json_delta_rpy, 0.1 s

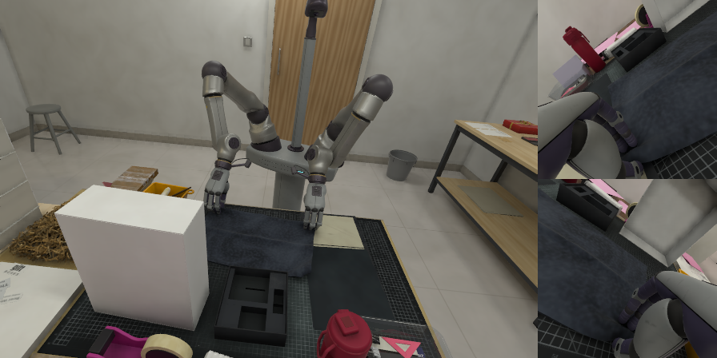R 570 -99 21, 5 1 -100, 99 11 5, 20, tips 17 32 137, 24 69 138, 6 69 138, -13 68 134. L 498 230 23, 6 2 -100, -95 -31 -6, 20, tips 16 -30 137, 24 -65 138, 6 -67 138, -13 -68 134. Camera 1281 368 654, -81 -31 -50, -40 91 7

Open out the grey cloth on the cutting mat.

{"right": {"position": {"x": 0.8, "y": 0.4, "z": 0.1}, "rotation": {"roll": -0.1, "pitch": 0.6, "yaw": 0.0}, "grip": 0.11, "thumb": {"thumb_x": 0.0, "thumb_y": 1.7, "thumb_z": 0.0}, "index": {"index_x": -0.1, "index_y": -1.5, "index_z": 0.0}, "middle": {"middle_x": 0.0, "middle_y": -1.8, "middle_z": -0.1}, "ring": {"ring_x": 0.2, "ring_y": -1.6, "ring_z": 0.0}}, "left": {"position": {"x": 1.7, "y": 0.9, "z": 0.0}, "rotation": {"roll": -0.3, "pitch": 0.6, "yaw": 0.0}, "grip": 0.10, "thumb": {"thumb_x": 0.0, "thumb_y": -1.5, "thumb_z": 0.0}, "index": {"index_x": -0.2, "index_y": 1.8, "index_z": 0.0}, "middle": {"middle_x": 0.0, "middle_y": 0.6, "middle_z": 1.0}, "ring": {"ring_x": 0.1, "ring_y": 1.6, "ring_z": 0.0}}}
